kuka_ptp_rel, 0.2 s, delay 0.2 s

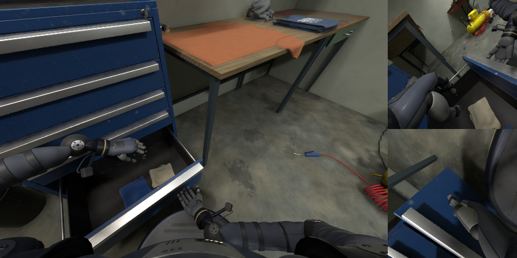R joints 13 30 -91 112 -51 -54 -101, 330 41 384, 79 58 20, 18 9 -98, 0, tips 64 96 80, 24 80 104, 4 85 111, -13 77 104, -32 99 105. L joints 33 80 -56 118 -71 35 130, 412 248 487, 9 -18 -98, -41 89 -20, 29, tips 15 -25 124, 21 -69 125, 4 -69 125, -12 -69 122, -27 -72 109. Torso joints 299. Base. Head 0 49. Camera 128 0 1008, 66 0 -75, 0 -100 0

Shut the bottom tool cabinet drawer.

R: PTP_REL {A1 1.10, A2 2.14, A3 0.19, A4 0.59, A5 0.29, A6 2.59, A7 1.12}
L: GRIP(28.9)
